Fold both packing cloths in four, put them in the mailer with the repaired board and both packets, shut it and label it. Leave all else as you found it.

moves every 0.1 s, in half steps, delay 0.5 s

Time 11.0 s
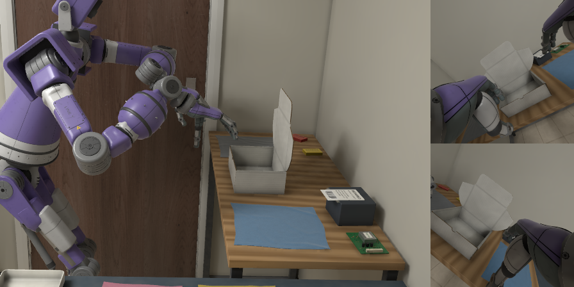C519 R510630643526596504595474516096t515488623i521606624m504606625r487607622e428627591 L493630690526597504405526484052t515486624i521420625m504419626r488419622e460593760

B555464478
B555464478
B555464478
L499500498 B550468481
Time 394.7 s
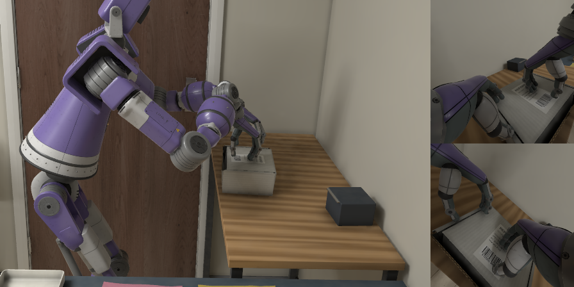C519 R534655683485599494597515517041t515519624i521577625m504574626r487575622e493630615 L541656713493588453407512536060t515491624i521416625m504416625r487415622e453635763

R471506501
R473506501
R477506500
R482506501499500502500 Lr498498501
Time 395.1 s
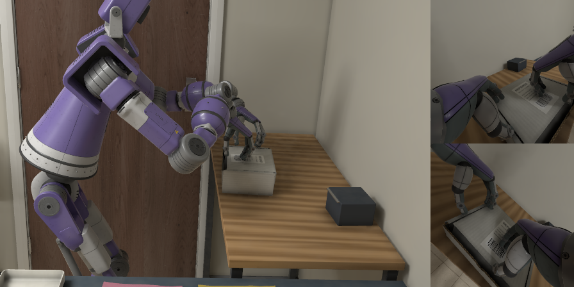C519 R528655682485599492597516517040t515519624i521573625m504575626r487575622e492632614 L541656713493588453407512535060t515491624i521416625m504416625r487415622e453635763

R488506501i501500500
hold
R496508501
Lr497498500
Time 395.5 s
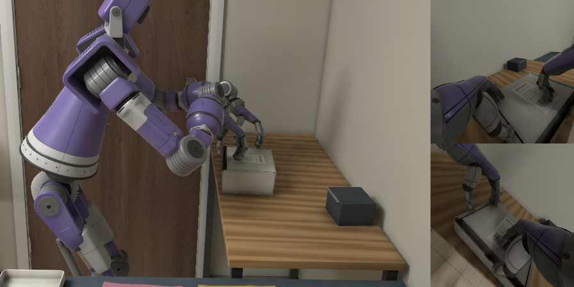C519 R522655683485599492597516517040t515519624i521573625m504575626r487575622e490634614 L541656713493588453407512535060t515491624i521416625m504416625r487415622e453635763

hold
Ri500501500
hold
hold
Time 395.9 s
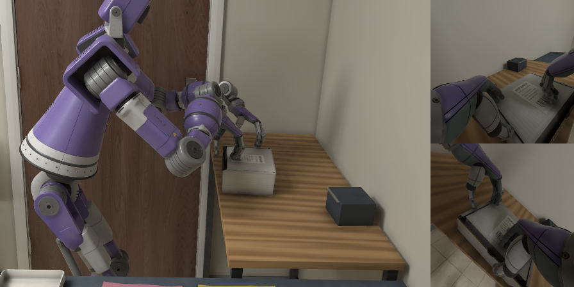C519 R520655683485599492597516517040t515519624i521573625m504575626r487575622e490634615 L541656713493588453407512535060t515491624i521416625m504416625r488415622e453635763

hold
R499508498501498502500
R502508491504492501500
R503506487509488502500
R504506482511486501500
R510506485510488499500i500501501 Lr498499501
R520508491
R530508496501498502500
